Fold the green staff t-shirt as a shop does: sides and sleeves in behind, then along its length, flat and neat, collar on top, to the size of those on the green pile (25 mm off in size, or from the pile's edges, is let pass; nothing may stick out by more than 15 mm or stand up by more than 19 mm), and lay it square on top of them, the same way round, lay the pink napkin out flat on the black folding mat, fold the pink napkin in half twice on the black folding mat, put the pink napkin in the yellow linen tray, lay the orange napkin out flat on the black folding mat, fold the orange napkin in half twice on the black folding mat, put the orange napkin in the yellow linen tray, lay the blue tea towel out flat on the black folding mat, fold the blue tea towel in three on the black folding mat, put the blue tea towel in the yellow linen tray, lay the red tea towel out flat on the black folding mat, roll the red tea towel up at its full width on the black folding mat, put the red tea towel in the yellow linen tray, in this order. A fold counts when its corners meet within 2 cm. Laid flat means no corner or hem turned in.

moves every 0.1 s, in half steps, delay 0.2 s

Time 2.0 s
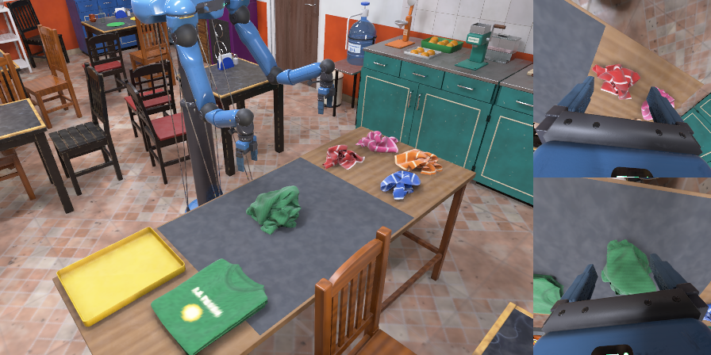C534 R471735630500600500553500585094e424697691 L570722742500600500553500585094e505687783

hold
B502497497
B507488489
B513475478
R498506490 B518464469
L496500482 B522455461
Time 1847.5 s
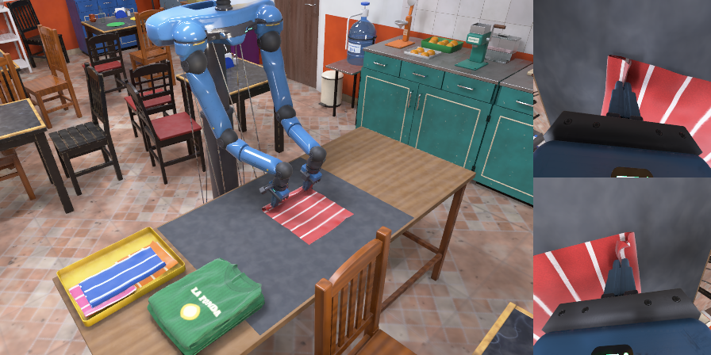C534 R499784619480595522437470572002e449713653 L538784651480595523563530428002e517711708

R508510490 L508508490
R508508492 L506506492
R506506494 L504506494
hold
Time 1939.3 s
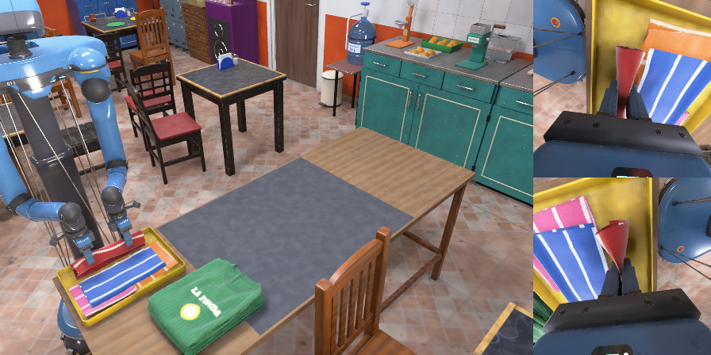C534 R317781531508599490435513575009e242736572 L347781556509599490565487425020e320736638

R498508506504500504500 L496506504506500504500
R498506504506500504500 L498506504506500504500
R498504500
L500500500
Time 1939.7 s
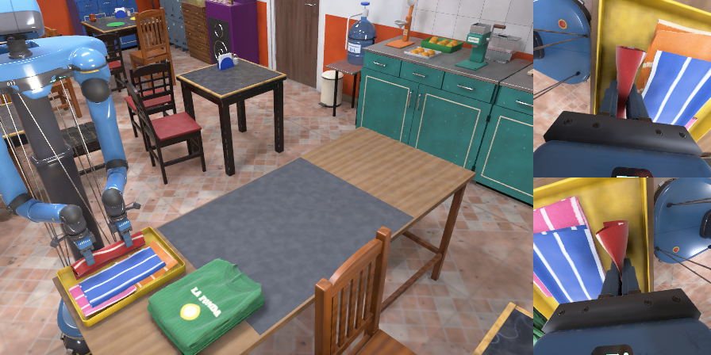C534 R316783532505600494435508575009e242736571 L346783558506600494565492425020e321736637

hold
hold
R500500502 L498500502500500502500
R500502502500500502500 L498504502502500502500
R500504502502500502500 L500506500
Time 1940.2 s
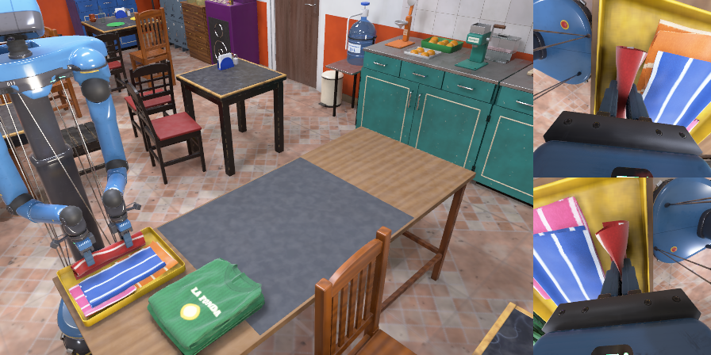C534 R316783532505600495435507576009e243736571 L346783558505600495565493425020e321736637

R500504500502500502513 L500504500502500502514
R498504500 L500504500
R498502500500500500521 L500504500500500500510
R498502500502500500500 L500502500500500500500
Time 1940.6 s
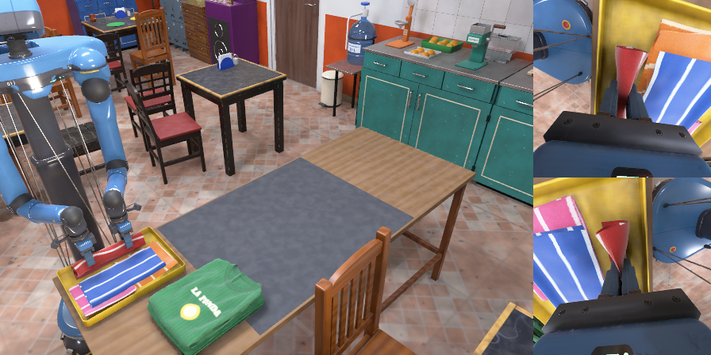C534 R316784532504600496435506576009e243736571 L346784558504600496565495425020e321736636

R500502500504500502517 L498500502502500502518
R502502500504500504500 L500500500504500504500
R502502500504500504508 L500502500504500502516
hold
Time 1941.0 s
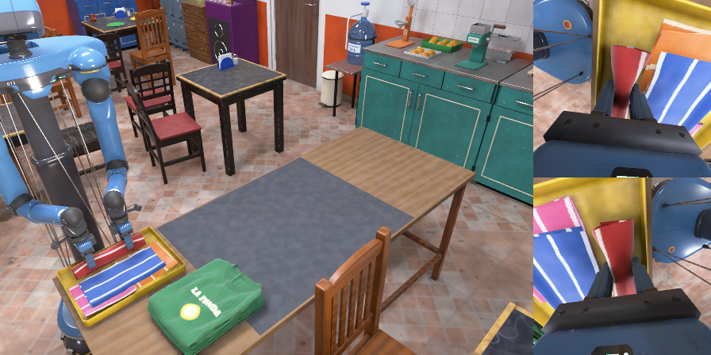C534 R316785532503600497435504576038e244736571 L346785558503600497565496425030e321736636

L500500500
R500500500
hold
hold
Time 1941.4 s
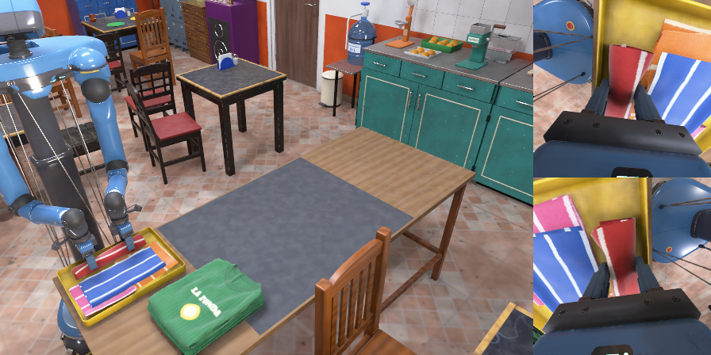C534 R316785532501600499435501576046e245736570 L346785558502600499565498424046e321736635

hold
hold
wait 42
R500498500500500500506 L500500500500500502506
L502500498502500502500
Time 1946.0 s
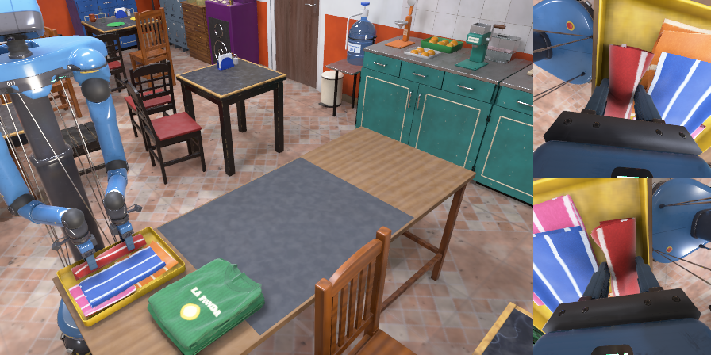C534 R316785532501600499435501576046e245736570 L346785558502600499565498424046e322736635

R502500498502500502500 L502500498504500502500
hold
hold
hold
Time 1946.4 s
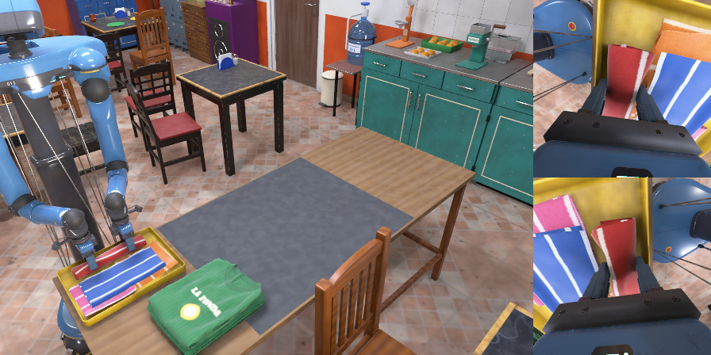C534 R316785532500600500435500576046e246736569 L346785558500600500565500424052e322736633

hold
hold
hold
hold
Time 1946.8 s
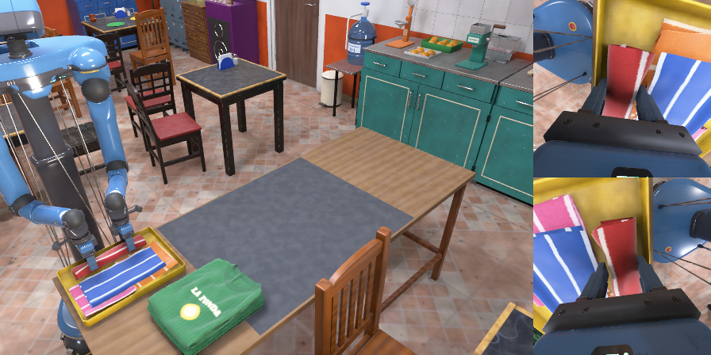C534 R316785532500600500435500576052e246736569 L346785558500600500565500424052e322736633

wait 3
R500498500 L500498500
R500496500500500500503 L502496500500500500503
R502496500 L502494500
R502494500500500500506 L500492498500500500507
R500490498 L500490498
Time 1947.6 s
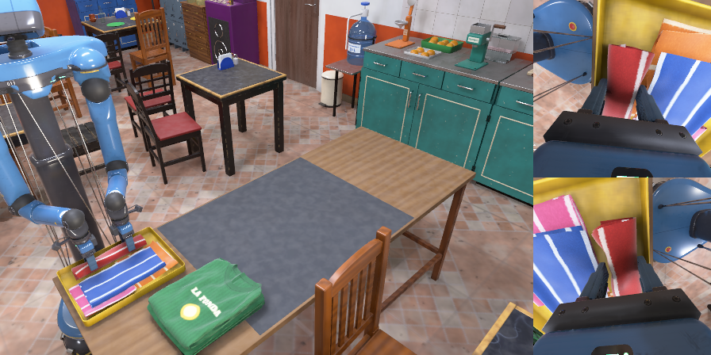C534 R316785532500600500435500576052e246736569 L346785558500600500565500424052e322736633

R500488498500500500504 L502490498500500500505
R502486498 L502488498
R502484498500500500506 L502484498500500500506
R500478500 L500480500498500500500
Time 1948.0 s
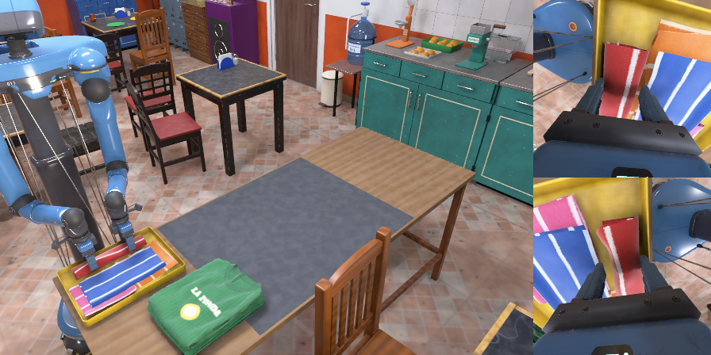C534 R316783532500600500435500576062e246736569 L346783557500600500565500424062e322735633

R500474500498500498500 L500476500
R500470500 L500472500498500498500
R498468500498500498500 L498466500
R500460500494500494500 L496458502494500494500
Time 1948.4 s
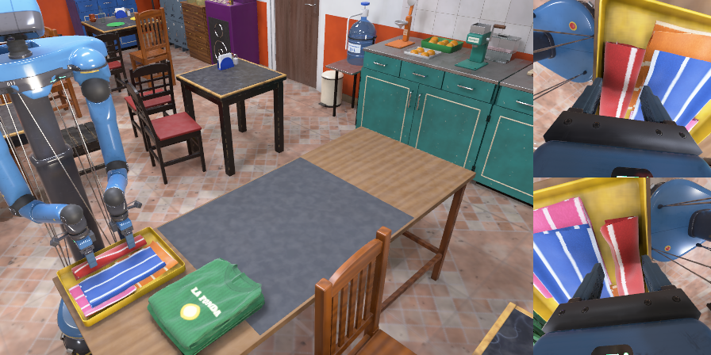C534 R317778531501600499435501576068e247736569 L347779557500600499565499424068e322735632

R498450502488500490506 L496450502488500490506
R494442506484500488500 L494444506486500488500
R490440508486500488500 L492438510486500486500
R490440510486500488500 L492438510486500486500
